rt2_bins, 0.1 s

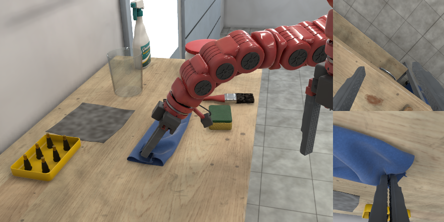R 801 -333 25, 46 -30 -84, 55 84 0, 3. L 706 97 221, 0 0 -100, 0 100 0, 80. Camera 1096 342 529, -41 -78 -47, -87 49 -4

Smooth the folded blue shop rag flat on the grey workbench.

0 129 128 128 128 128 128 237 128 128 128 128 128 128 0
